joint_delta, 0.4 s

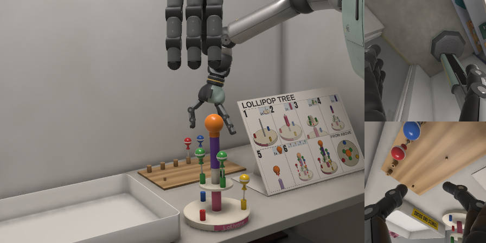R joints 94 78 -121 75 -48 18 -81, 510 -587 155, 27 19 -94, -96 13 -25, 55, tips 0 -38 145, 23 102 130, 0 35 146, -23 102 130. L joints 1 134 13 119 -75 44 -140, 389 400 507, 0 0 -100, 0 -100 0, 126, tips 0 76 145, 23 -74 147, 0 -74 147, -23 -74 147. Torso joints 913. Base. Camera 315 1023 562, 16 -96 -23, -99 -15 -4

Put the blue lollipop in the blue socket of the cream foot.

R456476497391546512572501t500500500i500501500m500500500r500500500 L500500500500500500500500 B500500500
